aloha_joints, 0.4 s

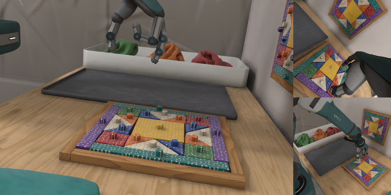R joints 14 11 124 16 -11, 512 -100 956, -14 -9 -99, 99 -8 -14, 47, tips 16 4 123, 15 89 124, 6 44 74. Torso joints 591. Base. Camera 586 -661 1033, -7 96 -28, 99 10 9
[0.236, 0.189, 2.161, 0.276, -0.195, 0.49, 0.016, 0.004, 0.123, 0.015, 0.089, 0.124, 0.006, 0.044, 0.074, 0.591, 0.000, 0.000, 0.000]

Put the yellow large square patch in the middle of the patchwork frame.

done
